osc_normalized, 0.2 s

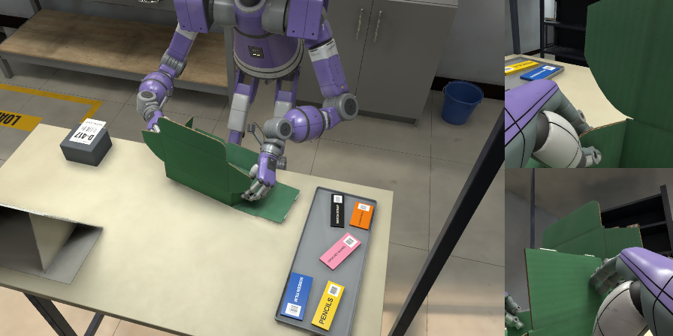R 480 -140 899, 36 82 -44, 74 3 67, 94, tips 15 -6 124, 21 105 123, 4 100 125, -13 101 121. L 595 121 848, 45 -51 -73, -83 -53 -15, 0, tips 15 -40 124, 21 -53 126, 4 -51 125, -13 -47 121. Base. Camera 1414 398 1916, -64 -20 -74, -28 96 -2

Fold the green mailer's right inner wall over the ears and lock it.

[0.000, 0.000, 0.000, 0.000, 0.000, 0.000, -0.96, 0.000, 0.000, 0.000, -0.002, -0.006, 0.000, 0.000, 0.000, 0.000, 0.000, 0.000, 0.000, 0.000, 0.000, 0.000, 0.000, 0.000, 0.000, 1.00, 0.000, 0.000, 0.000, 0.000, 0.000, 0.000, 0.000, 0.000, 0.000, 0.000, 0.000, 0.000, 0.000, 0.000, 0.000]
